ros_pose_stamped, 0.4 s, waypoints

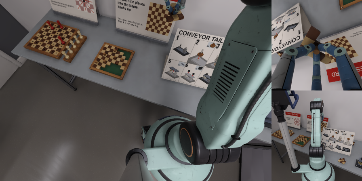R 538 -14 339, 0 0 -100, 97 22 0, 9, tips 0 -13 146, 10 6 146, -13 7 146. Base. Head -5 69. Camera 24 205 695, 36 -3 -93, -9 -100 0
pose: {position: {x: 0.5377, y: -0.0137, z: 0.3391}, orientation: {x: -0.624, y: -0.782, z: 0.003, w: 0.001}}
gripper: {position: 0.0095}
thumb: {thumb_x: 0.0000, thumb_y: -0.0126, thumb_z: 0.1460}
index: {index_x: 0.0099, index_y: 0.0056, index_z: 0.1462}
middle: {middle_x: -0.0126, middle_y: 0.0066, middle_z: 0.1461}
base: {forward: 0.0000, left: 0.0000, turn_left: 0.000}
head: {pan: -0.089, tilt: 1.200}

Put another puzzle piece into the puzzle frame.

pose: {position: {x: 0.5369, y: 0.0720, z: 0.3148}, orientation: {x: -0.504, y: -0.864, z: -0.001, w: 0.002}}
gripper: {position: 0.0000}
thumb: {thumb_x: 0.0000, thumb_y: -0.0028, thumb_z: 0.1411}
index: {index_x: -0.0030, index_y: -0.0005, index_z: 0.1392}
middle: {middle_x: 0.0005, middle_y: -0.0006, middle_z: 0.1383}
base: {forward: 0.0002, left: 0.0001, turn_left: -0.001}
